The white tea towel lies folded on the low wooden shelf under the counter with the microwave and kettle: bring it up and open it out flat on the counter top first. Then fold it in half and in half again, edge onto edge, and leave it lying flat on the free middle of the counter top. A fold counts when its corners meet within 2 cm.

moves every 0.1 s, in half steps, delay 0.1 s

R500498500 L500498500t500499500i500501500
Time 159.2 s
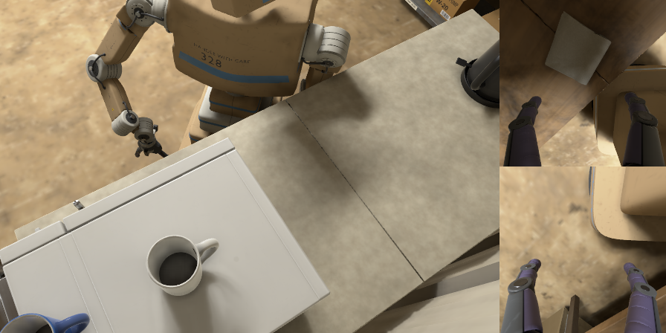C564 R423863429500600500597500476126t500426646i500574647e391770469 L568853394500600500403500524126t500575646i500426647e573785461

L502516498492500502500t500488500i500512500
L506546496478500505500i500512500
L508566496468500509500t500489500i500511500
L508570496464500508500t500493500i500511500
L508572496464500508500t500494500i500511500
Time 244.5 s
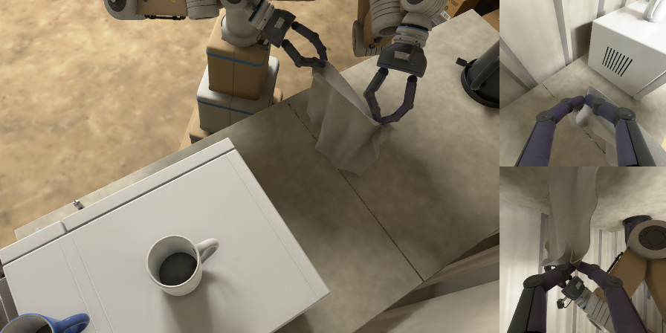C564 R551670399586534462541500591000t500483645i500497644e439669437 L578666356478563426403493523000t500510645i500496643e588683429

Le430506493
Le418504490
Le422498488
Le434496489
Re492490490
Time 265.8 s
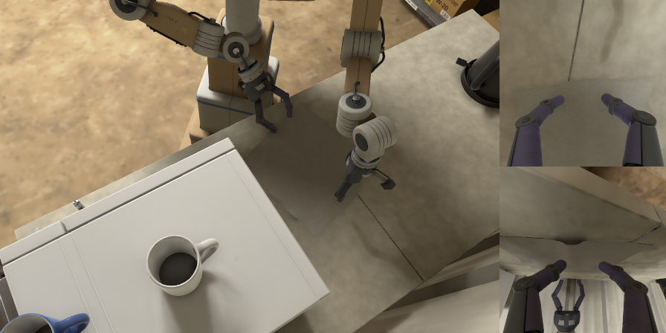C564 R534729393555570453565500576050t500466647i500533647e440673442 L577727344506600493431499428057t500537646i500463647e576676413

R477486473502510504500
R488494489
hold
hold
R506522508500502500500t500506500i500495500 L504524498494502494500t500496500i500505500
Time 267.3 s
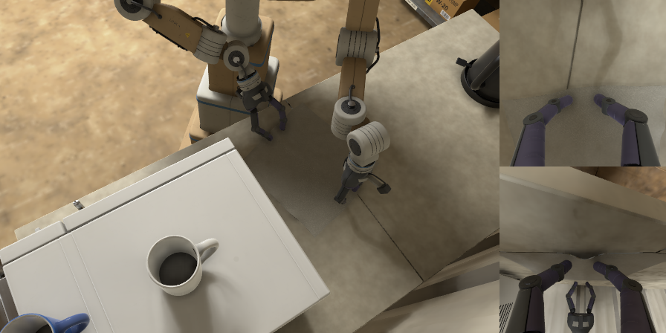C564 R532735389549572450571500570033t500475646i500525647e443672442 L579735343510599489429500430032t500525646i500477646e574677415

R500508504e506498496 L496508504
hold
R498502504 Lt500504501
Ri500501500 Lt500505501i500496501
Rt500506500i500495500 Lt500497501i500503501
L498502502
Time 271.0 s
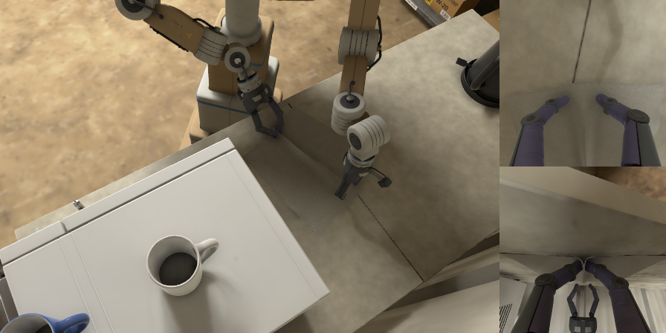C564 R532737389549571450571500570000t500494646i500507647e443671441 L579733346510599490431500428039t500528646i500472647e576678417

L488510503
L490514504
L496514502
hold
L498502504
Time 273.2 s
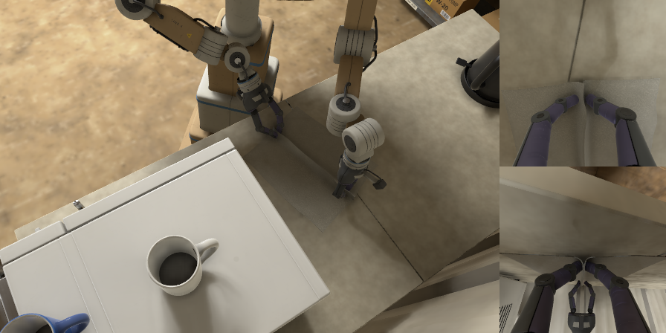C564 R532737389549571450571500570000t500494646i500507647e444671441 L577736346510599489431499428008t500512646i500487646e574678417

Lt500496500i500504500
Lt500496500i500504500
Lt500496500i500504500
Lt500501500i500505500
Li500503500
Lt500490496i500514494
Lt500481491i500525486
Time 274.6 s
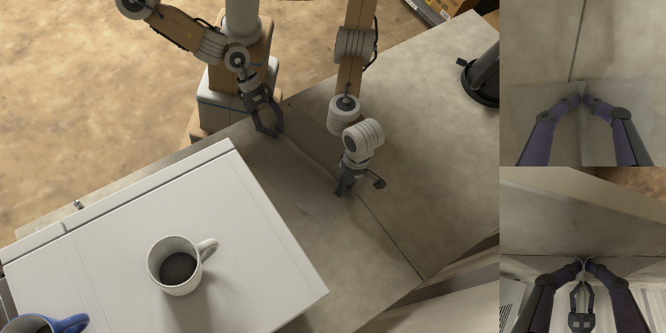C564 R532737389549571450571500570000t500494646i500508647e444671441 L577736346510599490431500428000t500506645i500492646e574678417

R492462496t500523487i500467480 L492462496
R490456496t500517491i500475487 L490456498
R474444497500498500500t500513494i500481491 L476440499490500494500
R458428496 L460424498479500487500
R450420496500496500500t500514493i500479490 L448420502473502483500e548492496
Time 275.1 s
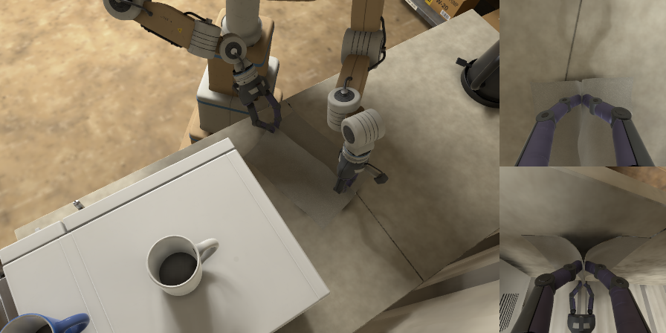C564 R528725388549572451571500571000t500493647i500508647e438669438 L573724344513598485431498428000t500506645i500492646e578677415

R450422492t500517491i500476487 L446424500475504483500
R447432484t500519490i500472485 L446434490480504489500
R443442473t500521488i500469482 L445442477484502497500
R439448469t500524486i500467479 L439446471486502501500
R441450469t500526484i500464476 L441450471490504500500
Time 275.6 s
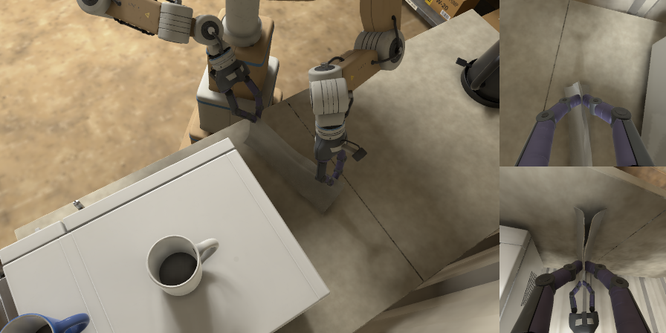C564 R515709384550572451570500572000t500493646i500508647e425665435 L561708341522592467429492430000t500506645i500492647e586672409

R449462472t500523486i500467479 L447460472
R461478474t500522488i500468481 L459476476500500500500
R477490485t500516492i500477488 L477486487
Rt500513494i500481491
hold
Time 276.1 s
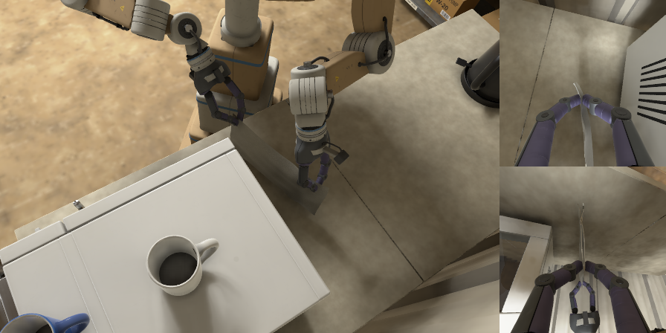C564 R504701377550572452570500572000t500493646i500508647e418660433 L549700334522591464428490431000t500506645i500492647e577667402

L500498504
hold
R498498502
L498498502
hold
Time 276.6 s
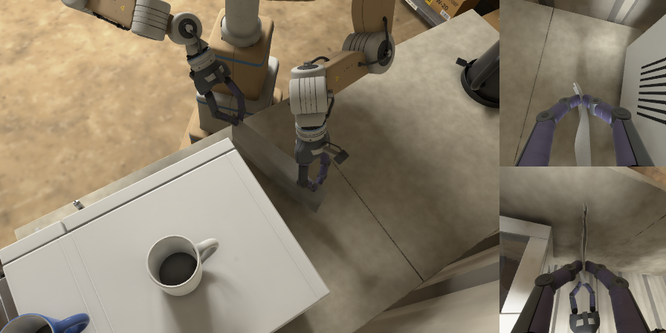C564 R504701377550572452570500572000t500493647i500508647e418660433 L549700334521591463428489431000t500506645i500492647e577667402

hold
L500496502
hold
hold
hold
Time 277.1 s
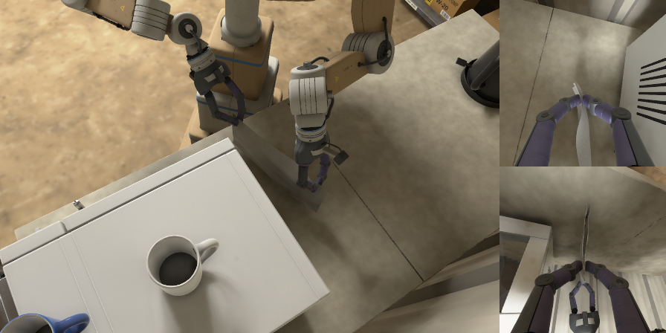C564 R504701377550572452570500572000t500493647i500508647e418660433 L549701334521591463428489431000t500506645i500492647e577667402

hold
hold
hold
hold
hold
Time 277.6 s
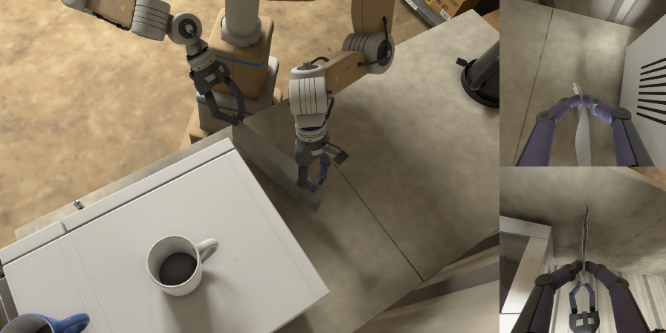C564 R504701377550572452570500572000t500493647i500508647e418660433 L549701334521591463428489431000t500506645i500492647e577667402

hold
hold
Le492510510
Le491516516
hold
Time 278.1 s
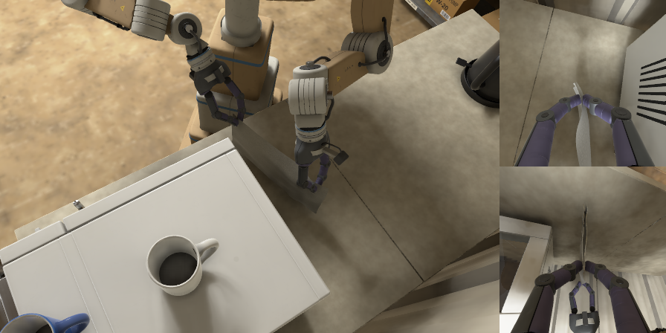C564 R504701377550572452570500572000t500493647i500508647e418660433 L549701334522591463428489431000t500506645i500492647e576668403

Le488510509
R500500504 L500500504500500500500
R506514510 L506514510502500498500
R511528517 L511526515504498496500
R513532517 L513532517504496498500
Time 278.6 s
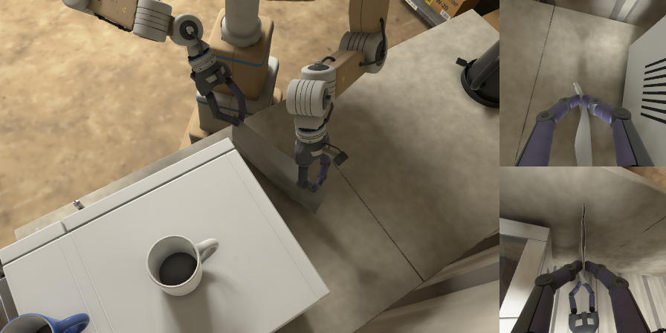C564 R505704378550572452569500572000t500493647i500508647e418661434 L549703335522591465428491431000t500506645i500492647e576671406

R515534521498498500500 L517534519504498500500
R523536527494494504500 L525536527502498508500
R530540537490488506500 L532540538497498516500
R534542542488486505500 L536542542495498520500
R534542542488486505500e514512509 L538542542493498520500
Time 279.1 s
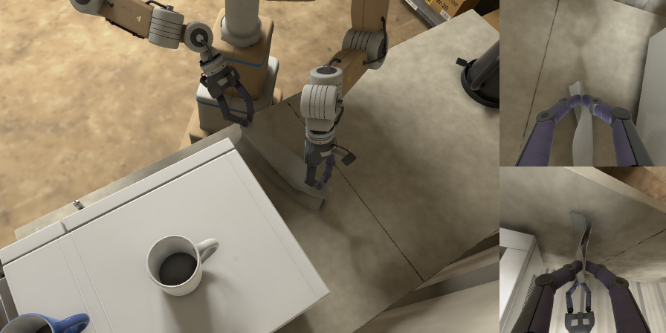C564 R511714384551571451565506576000t500493647i500508647e420666438 L556714341517593466431487429000t500506645i500492647e580677414

R534542540486488507500 L536542542487498517500
R532542538486488507500 L534542540479498515500
R532544540488486507500t500515493i500479490 L536544542475498513500
R534540542486484505500t500513494i500481491 L534542542475498513500e467526617
R530536537482482509500 L532538538471496515500e437514615
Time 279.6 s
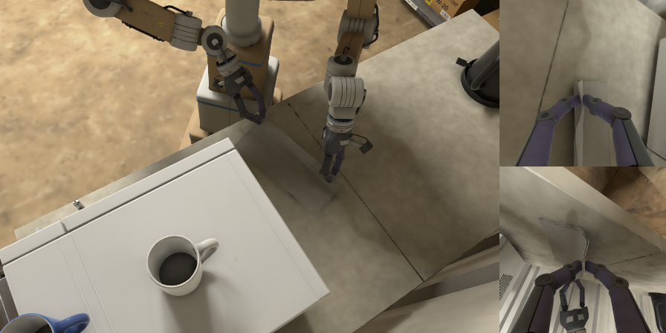C564 R520726394552569450554519582000t500493647i500508647e425670440 L566726351503588453435465432000t500506645i500492647e581687440

R528532535477478513500 L532534536467494515500e419502604
R526532533475474515500 L532534536467494517500e430492583
R523528529475476513500 L528532535471496517500e459492560
R515514519486486507500 L515518525481498511500e485494531
Le496498510
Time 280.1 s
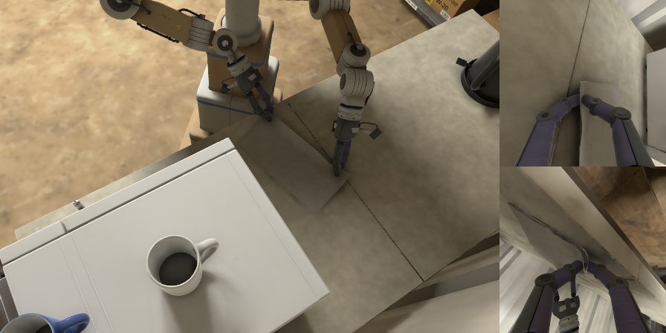C564 R528735402555564447534541585000t500493647i500508647e433671441 L574735360493573432445440441000t500505645i500492647e565687465

hold
hold
R498498502
hold
L500496502
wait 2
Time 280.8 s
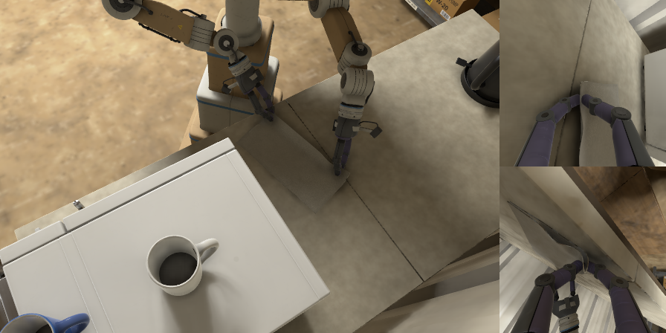C564 R528735402555565447533541585000t500493647i500508647e434671441 L574735360493572431445439443000t500505645i500492647e565687466

hold
R498496502t500509495i500486493 L498494502t500484490i500528482
R498492502t500494499i500502498 L500490502t500505499i500504495
R498492502t500479500i500520500 L500488504t500527501i500477500
R496490504t500478500i500525500 L502486506502502500500t500533502i500469501
R487478513t500480500i500522501 L501476514510506496500t500529501i500469501
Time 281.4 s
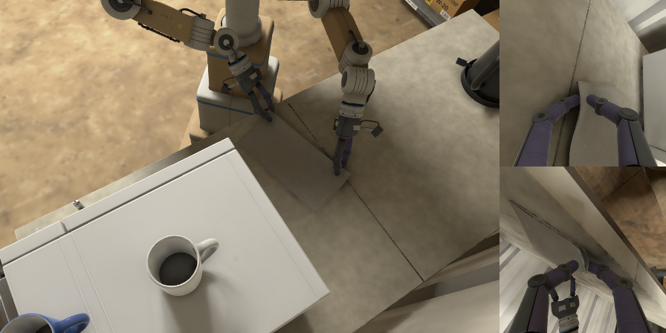C564 R528734402555565447533541585020t500480647i500517647e433671440 L574733360493572431445439443021t500521646i500483646e565687466

R477468525t500491500 L501464522516512491500t500513500i500483500
R471464529t500496500 L499460526521514487500
R471466527500502498500 L495462526523514487500i500499500
R469476513506512490500 L473474519523516485500t500499500
R466486500513520483500 L445490511523516485500
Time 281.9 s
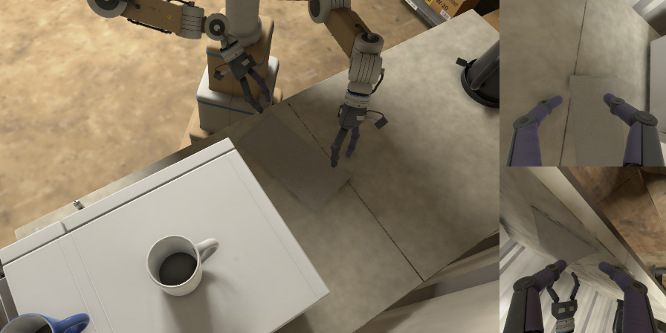C564 R522727408555564447535540585050t500466646i500533647e426670440 L573725366493583444434454440064t500541646i500460647e565688462

R466492494515526477500 L433500511525516485500
R466494492515528477500 L429502513527516485500e552502454
R464494490515528477500 L429502513525516487500e525500441
R462492490515528477500 L429502513525516487500e501498438
R464492492515526477500 L440506509525516487500
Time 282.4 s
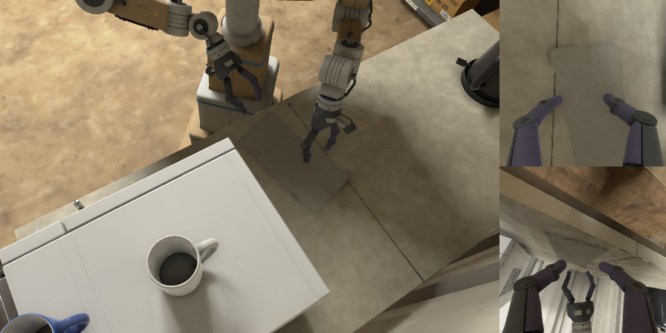C564 R513725405554561442561518577050t500466646i500533647e417672446 L557726369499593464421478443063t500540646i500460647e579689453

R466492494517526477500 L450510506525516487500
R466492492517528477500 L456512506523516487500
R468492493515526479500 L460512506521514489500
R482496497509516486500 L474506505512508493500
R494496500
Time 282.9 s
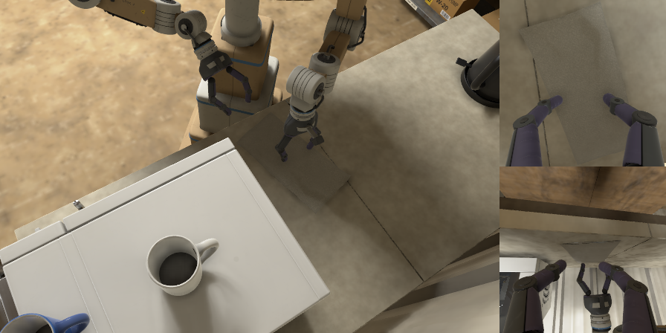C564 R504723403552559439579494561050t500466646i500533647e410674453 L544730371508598484412499452063t500540646i500460647e573687439

R500498502
hold
hold
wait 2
R502498502 L502500502
hold
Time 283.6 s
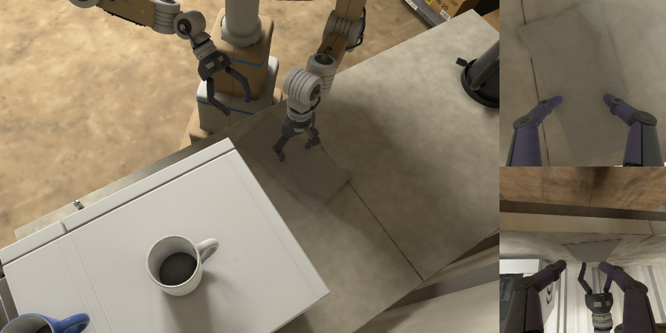C564 R504723403552559438579493560050t500466646i500533647e410674453 L544730371508598484412500452063t500540646i500460647e572687437

hold
hold
R494500502506510490500 L500514502504500502500
R488502501513520481500 L500528502
R484504501515524475500 L500524502502500502500
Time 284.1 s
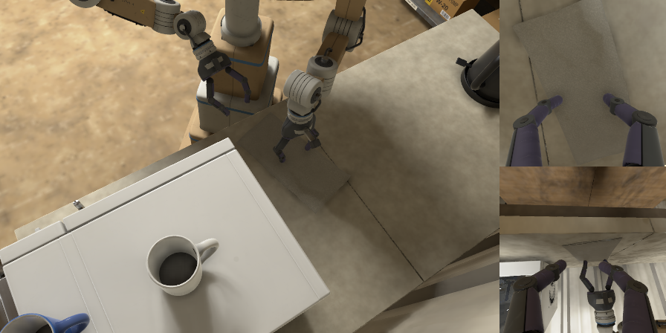C564 R503724403552558438582487556050t500466646i500533647e410674454 L544733371507599486412500452063t500540646i500460647e572687438

R486504503515524475500 L500512502
R486502501515524475500e495506518 L500508502
R486502501515524477500 L500506502500502500500
R484504501515524475500 L498504504498512500500
R486504501513524475500 L498502508494524498500
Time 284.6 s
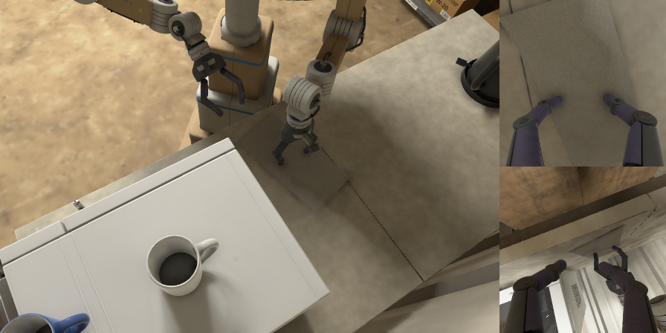C564 R499725403551556434586461533050t500466646i500533647e408677460 L544736371507599486411499454063t500540646i500460646e572687438

R486504501515524475500 L498500510492530498500
R486504501515524477500 L498500510492532498500
R486502499515524477500 L496502510494530498500t500501500
R486502499515524475500 L496502510494530498500
R486502501515524475500 L496500510492530498500
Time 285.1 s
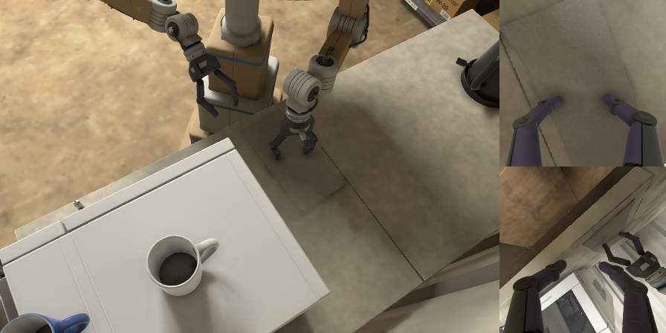C564 R495726402548554431579439508050t500466646i500533647e407679467 L543736372504598479402499478062t500540646i500460646e575687441

R488504501513522477500 L498500510492530498500
R492502502509514486500 L498502506496520500500
hold
hold
Li500500501
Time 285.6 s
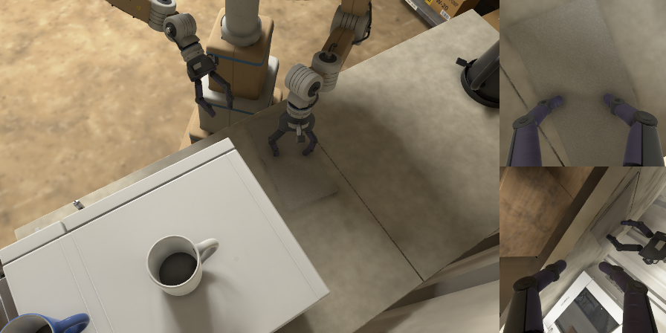C564 R493728402547553429570429493050t500466646i500533647e407680471 L542736373501597474400500494063t500540646i500460646e578688444

R502496502
Le510500500
hold
hold
Le512498497
hold
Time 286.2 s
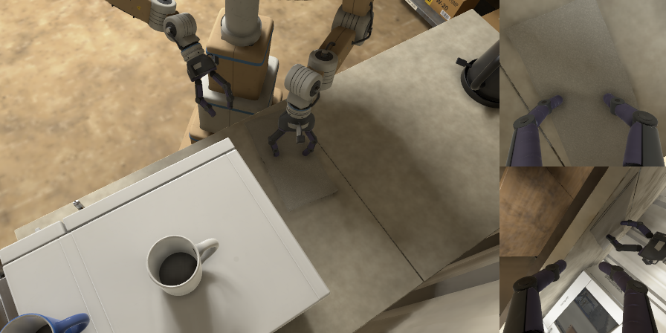C564 R493727402547553429570429493050t500466646i500533647e407680471 L542736373501597474400500494063t500540646i500460647e579688444

Li500501500
R500500502500502498500 L500502504500502500500e504498492
R502508508504508490500 L498502506500514500500t500500501
R503514514509514480500 L496502510498526500500
R503518516511516476500 L493502514498530500500
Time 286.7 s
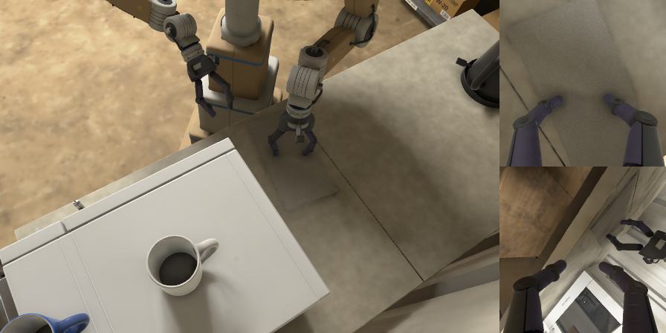C564 R493728402546553429568427490050t500466646i500533647e408680472 L542736373500597474400500498063t500540646i500460647e581687443

R503520516511518474500 L493502516498532500500
R503520516511518474500 L491502514498534500500
R503518516511518476500 L491502512498534500500t500501500
R501520516511518476500e511508517 L493502512500534498500
R501520516511516476500 L493502514500532498500
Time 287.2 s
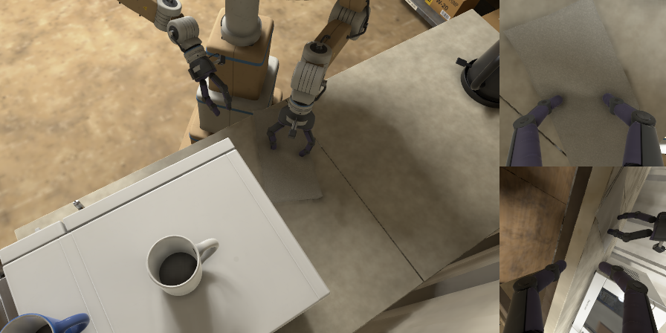C564 R494734406546549427547416473050t500466646i500533647e412683479 L540736376492596473404499527062t500539647i500460647e577688451

R503518514511516474500 L489502514504532496500
R503516514511516476500 L485502511508532492500
R502510510507512486500 L483502511510534490500t500502500i500501500
L483502511512534491500
L483502511512532491500t500503500i500499500
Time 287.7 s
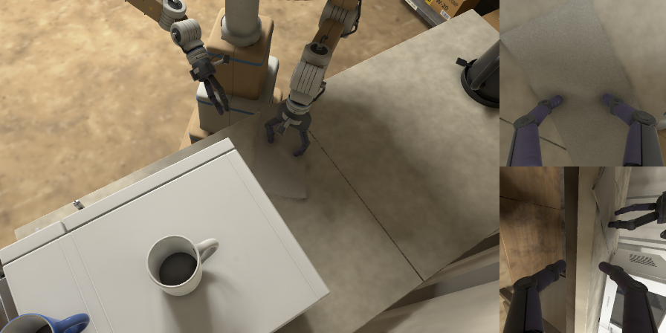C564 R494738409546547425525412460050t500466646i500533647e415685483 L537736378489597479414501551061t500539646i500461647e571689451

L483502511513532489500t500503500i500499500
L483502513511534488500
R502498502 L483502513510534490500t500503500
L479502515508534490500
L473502515506536490500i500501500
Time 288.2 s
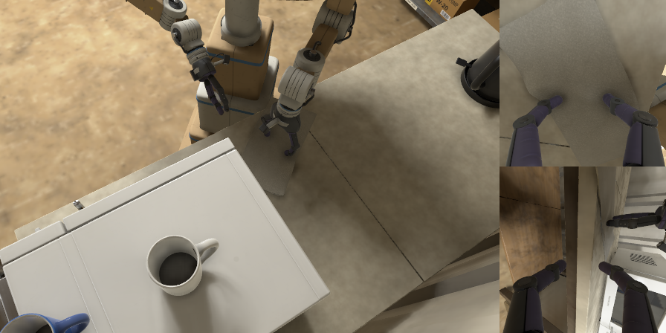C564 R494739409545547424524412460050t500466646i500533647e415685483 L533736381493599493432501574063t500539646i500460647e566688445

L471502515504538492500
L469502517504538494500t500503501
L469502517504538494500
L469502517504536492500i500501500
L463502514502528496500
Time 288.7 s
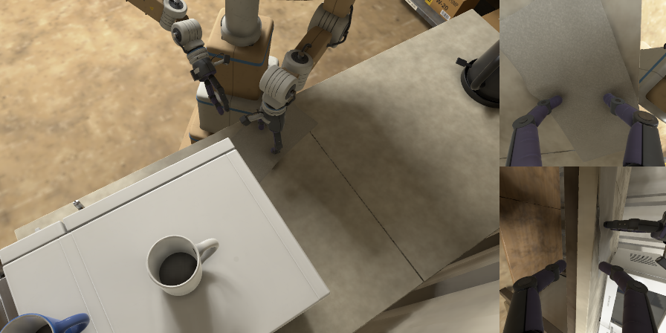C564 R494739409545547424524412460050t500466646i500533647e415685483 L525736385499600499462501593064t500540646i500460646e563687441

L455502512500518500500t500502501
R500498502 L451502512498514502500i500501501
L453502512498512502500
L472502509
L488502505500502500500t500501500
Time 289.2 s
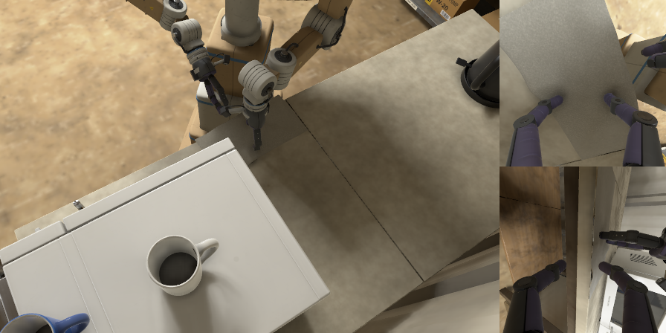C564 R494739409545547424524412460050t500466646i500533647e415685483 L514736387501600500479500598063t500541646i500461647e558685438

Lt500500501
Lt500499500
hold
Li500499500
L502498502
L502480502
L502464500498506500500
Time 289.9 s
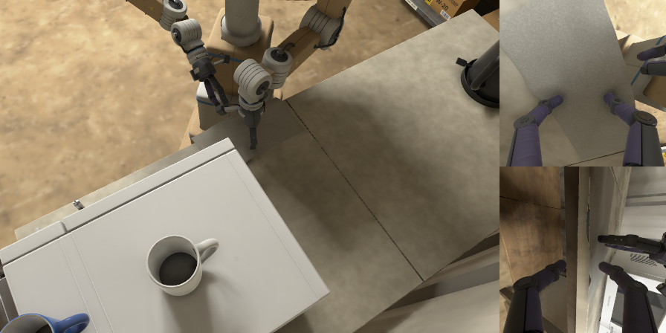C564 R494739409545547424524412460050t500466646i500533647e415685483 L513736388501600500480500598063t500541646i500461647e557685438

L504466492496534496500
R502498502 L511484484496564490500
R510500500 L515492481497580488500
R518502499 L517494481496582490500
R522502499 L515494483494582490500
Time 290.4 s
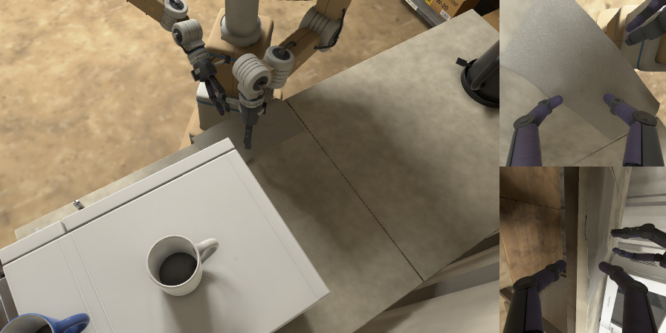C564 R495739409545547424524412460050t500466646i500533647e416685483 L515731385506600496520503598063t500541646i500461647e556684436

R522502501 L515494483494582490500
R522502501 L517494481495582488500
R520502501 L517494481497576488500
L511494488498548492500
R504500500 L502496498498516498500
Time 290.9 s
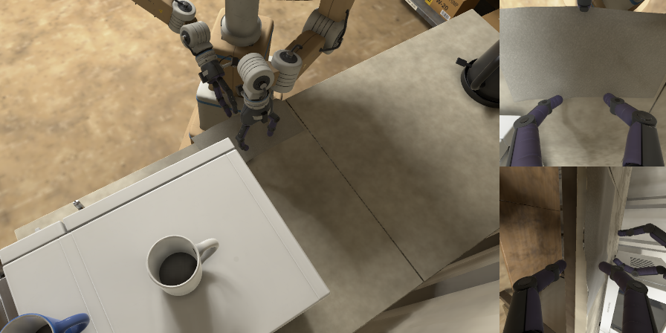C564 R501740409545547424524412460050t500466646i500533647e421687482 L519729379509599485584500554063t500541646i500461647e558684434

hold
hold
R506496494 L504516500t500495500i500505500
R511496486 L506534500
R513496483 L506530500t500495500i500505500
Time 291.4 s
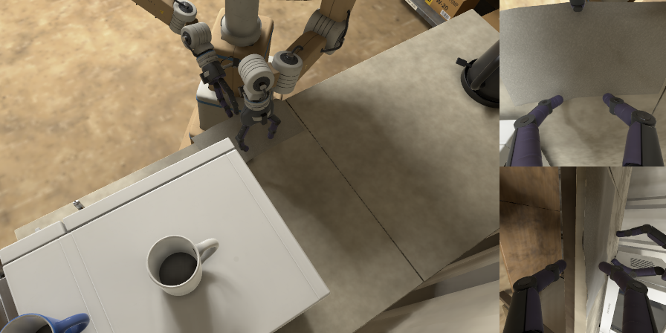C564 R501740408545547424524412460050t500466646i500533647e422687482 L519732378509598484585500552059t500538647i500463647e559684433

R513496483 L504516500t500497499i500504499
R513496483 L500510502t500490498i500514497
R511496484 L500508502t500496499i500505499
R506496492 Lt500501501i500498501
Lt500504501
